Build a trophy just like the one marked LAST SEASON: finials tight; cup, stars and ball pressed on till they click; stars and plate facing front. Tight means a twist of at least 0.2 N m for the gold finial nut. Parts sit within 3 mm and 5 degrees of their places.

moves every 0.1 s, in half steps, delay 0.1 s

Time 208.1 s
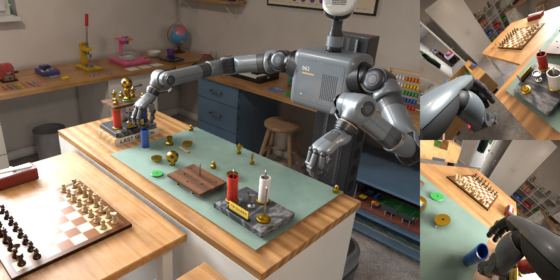C524 R426668672499600497428498431054t517512624i527582625m506582624r487540567e524611728 L583638505501600500588499547020t517471623i525435625m506435624r487460567e672638549

R497528495t500503500i500498500m500498500r500501500
R497534495t500504500i500498500m500498500
R498532497t501511499i500494500m500494499r500500498
R500524500t500503500i500495500m500496500r500499500
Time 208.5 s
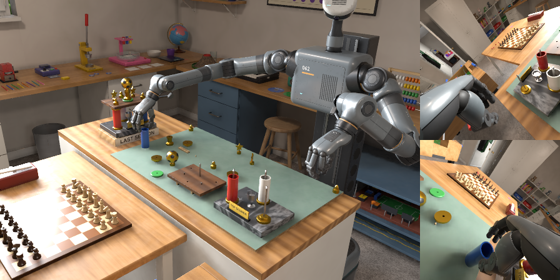C524 R426676671499600498428498431043t517519623i526578625m506578624r487541566e524615725 L583638505501600500588499547020t517471623i525435625m506435624r487460567e672638549

R502516499t500503500i500495500m500496500
R500508500t500502500i500495500m500496500r500500501
Rt500503500i500495500m500496500
Rt500503500i500495500m500496500
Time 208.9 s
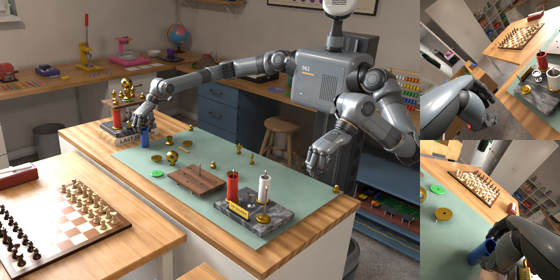C524 R426678671498600498428497431035t517522623i526573625m506573624r487540566e524616725 L583638505501600500588499547020t517471623i525435625m506435624r487460567e672638549

Rt500498500i500501500m500496500
Rt500503500i500498500m500499500
Rt501511498i500495499m500497499r500500498
Rt501516497i499493499m500496499r500500497
